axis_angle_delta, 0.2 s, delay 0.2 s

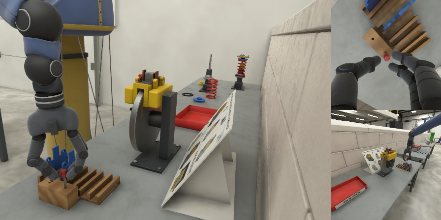R 832 -607 106, 5 6 -100, 49 87 8, 21, tips 0 -23 176, 15 23 178, -15 17 177. Base. Camera 1347 -891 463, -56 77 -31, 80 60 6

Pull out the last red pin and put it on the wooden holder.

position: 0.0 0.0 1.7; gripper: 2.4; thumb: 0.0 -0.1 0.0; index: 0.0 0.1 0.0; middle: 0.0 0.4 0.1
base: 0.0 0.0 0.0
